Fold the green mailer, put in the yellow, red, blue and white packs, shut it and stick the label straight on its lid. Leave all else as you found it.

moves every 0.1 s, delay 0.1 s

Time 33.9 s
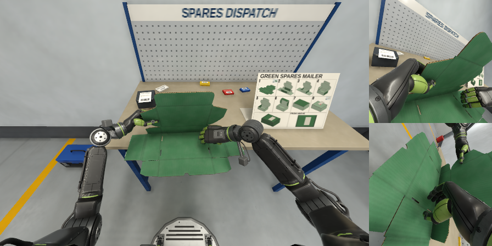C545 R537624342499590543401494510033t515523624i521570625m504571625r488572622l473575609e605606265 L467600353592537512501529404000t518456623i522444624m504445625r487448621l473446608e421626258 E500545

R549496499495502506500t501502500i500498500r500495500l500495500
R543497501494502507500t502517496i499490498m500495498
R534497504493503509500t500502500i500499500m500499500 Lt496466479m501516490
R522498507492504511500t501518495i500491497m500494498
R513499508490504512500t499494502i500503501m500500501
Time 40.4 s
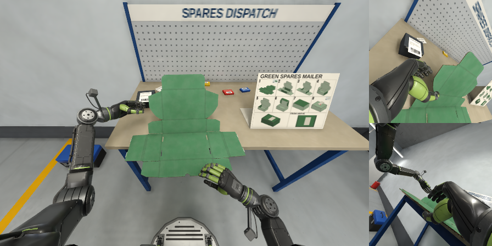C545 R520632300424547545460412524040t515519625i521575625m504574625r488575622l472577609e573623203 L446598374596524512517479404055t515488625i521418625m504418626r487418621l473415610e413614276 E500545

hold
R500499499
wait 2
L501499500
R502500500
L501499500
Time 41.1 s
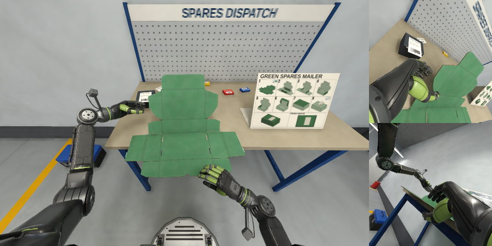C545 R520633300424547545460412524041t515519625i521575625m504574625r488575622l472577609e573623203 L446598374596524512517479404055t515488625i521418625m504418626r487418621l473415610e413614276 E500545

hold
hold
R503477497 L498500490505504505500t500495500i500505500m500505500r501505501l500503500
R508457497499500498500 L496501481510508510500m500506500
R518462505496499492500 L496500478512509512500i500505500r500505500l500503500
R528476516493498487500 L496500478512510512500t500496500i500504500m500504500r500504500l500503500e493502490
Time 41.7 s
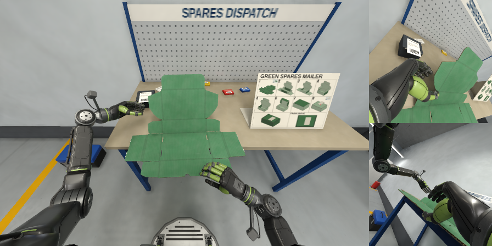C545 R522624300425548545458412524041t515519625i521575625m504574625r488575622l472577609e578621202 L445599370595531509513488402049t515485625i521422625m504421626r488421622l473418610e411614274 E500545

R533483524491497484500 L497501479512510512500t501489498i500506499m500503499l500505500
R533486525491498484500 L497501480512510512500t500497500i500502500l500502500
R533487523491498484500 L497502479511510511500t501486497i500508499m500505499l500503500
R533489522491498483500 L498502478511510511500t499504500i500498500m500499500
R533493522492498483500 L500504477511510511500i500498500m500499500
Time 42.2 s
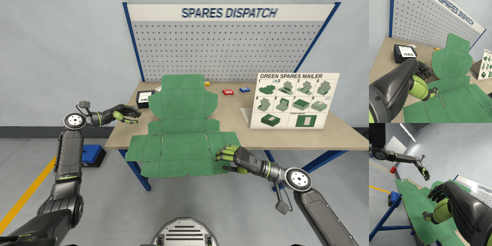C545 R541615312443576530432435535041t515519625i521575625m504574625r488575622l472577609e611608225 L442601357585552500493513401030t516474623i521430625m504428625r488425622l473422610e405615266 E500545

R533498521492498484500 L502505477512510511500t499508501
R531504519492498485500 L503506478512510512500
R526511517493498487500 L503505478511510512500
R515528511496499492500 L503505478511510511500
R505541504 L503505478511510511500
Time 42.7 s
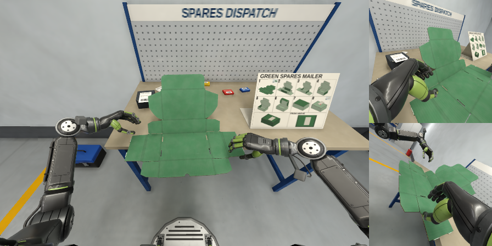C545 R557617322464592517417460540041t515519625i521575625m504574625r488575622l472577609e620598238 L443604346573568499472529408040t515481624i521426625m504426625r488425622l473423610e403616260 E500545

R500530499 L503505477511510511500
R499510498 L503505476512510511500
L503506477512510511500
L503506478511510512500
L503506478511510512500
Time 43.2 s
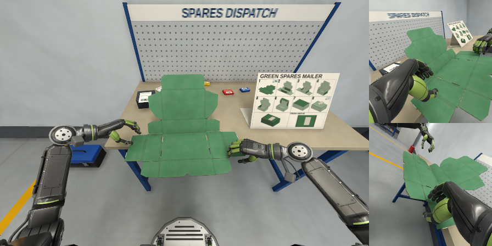C545 R559629323466593516416462540041t515519625i521575625m504574625r488575622l472577609e617602238 L444608334555583504446539425040t515481624i521426625m504426625r488425622l473423610e399617250 E500545

L503507477511510511500
L503507477511510511500e499502483
L503507477511510511500
L503510479511509511500
L502517482509508509500
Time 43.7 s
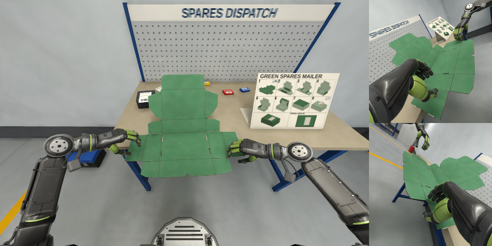C545 R559629323466593516416462540041t515519625i521575625m504574625r488575622l472577609e617602238 L445612323539591513427540444040t515481624i521426625m504426625r488425622l473423610e398617243 E500545

L501533490505504505500
R499499500 L500544499
R499499504 L500530505
R500499509 L500510509
R500499511 L500500510
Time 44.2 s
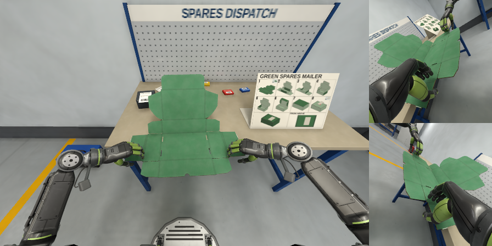C545 R559629325466593516416462540041t515519625i521575625m504574625r488575622l472577609e617602240 L446629320532593519420538452040t515481624i521426625m504426625r488425622l473423610e402620234 E500545

R499500510 L499499511500501500500
R498499507500501500500 L497499511
R497499505501502500500 L497499513500502500500
R496499505501502500500 L497499514500502500500
R496499505500502500500 L496499514500502500500
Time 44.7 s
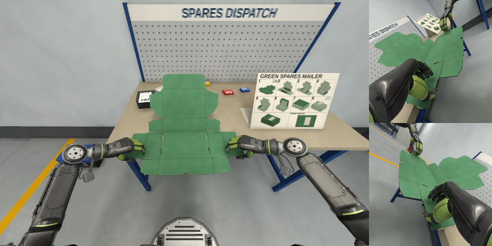C545 R558629329466593516417462541041t515519625i521575625m504574625r488575622l472577609e616603243 L445629326533593518419537454040t515481624i521426625m504426625r488425622l473423610e401620240 E500545

R497499505500503500500 L496499513500502500500e502500516
R497496504e502497503 L496496511501502500500
R498480497500501500500 L498480502
R499466490 L499466492
R499474490 L500475490
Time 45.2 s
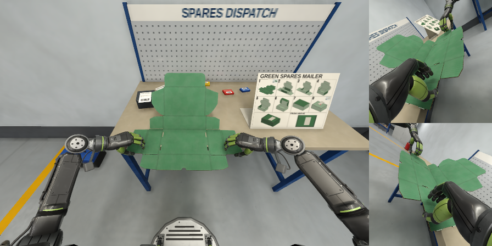C545 R557623330467593518419462544041t515519625i521575625m504574625r488575622l472577609e618600243 L443623331533593518418538457040t515481624i521426625m504426625r488425622l473423610e399617247 E500545

L500490495
R500499499
hold
hold
hold
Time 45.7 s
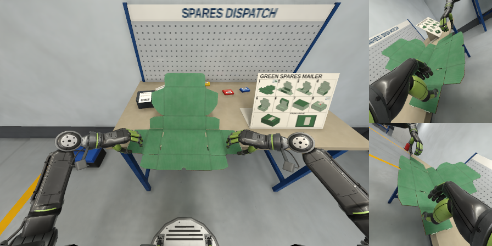C545 R556619328467593518419462544041t515519625i521575625m504574625r488575622l472577609e619599244 L443619330533593518418538457040t515481624i521426625m504426625r488425622l473423610e399617248 E500545

L499499499
R499499498
hold
hold
hold
R479494507503497495500t500488500i500512500m500512500r500512500l500512500 L498495507494496496500t500505500i500495500m500495500r500495500l500495500
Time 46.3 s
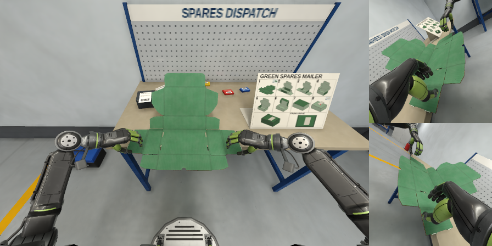C545 R556619328467593518419462544041t515519625i521575625m504574625r488575622l472577609e619599243 L443619330533593518418538457040t515481624i521426625m504426625r488425622l473423610e399617248 E500545

R458490514507495490500t500476500i500524500m500523501r500524500l500520497 L495492516489492492500
R450488518509494489500t500475500i500525500m500525501l500521495 L494492521488490491500
R450489518508493489500t500483499m500517499r500515499l500513495 L494492520488490491500
R451488517508493489500m500508499r500507500 L494491519487490491500
R452490517509494489500r500504500 L495491518488490491500
